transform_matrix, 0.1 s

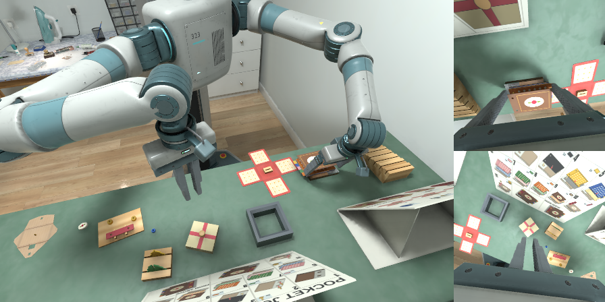R 513 -408 259, 1 -2 -100, -21 -98 2, 18. L 645 54 53, -30 18 -94, -50 -87 0, 119. Base. Camera 804 -549 707, -52 46 -72, 70 71 -4
right matrix: 0.977 -0.212 0.006 0.513 -0.212 -0.977 -0.023 -0.408 0.011 0.021 -1.000 0.259; gripper: 0.018
left matrix: 0.810 -0.501 -0.305 0.645 -0.469 -0.866 0.176 0.054 -0.352 0.000 -0.936 0.053; gripper: 0.119
base: 0.000 0.000 0.000

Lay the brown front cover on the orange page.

right matrix: 0.977 -0.212 0.007 0.513 -0.212 -0.977 -0.023 -0.408 0.011 0.021 -1.000 0.259
left matrix: 0.810 -0.500 -0.305 0.645 -0.468 -0.866 0.176 0.054 -0.352 0.000 -0.936 0.050; gripper: 0.115
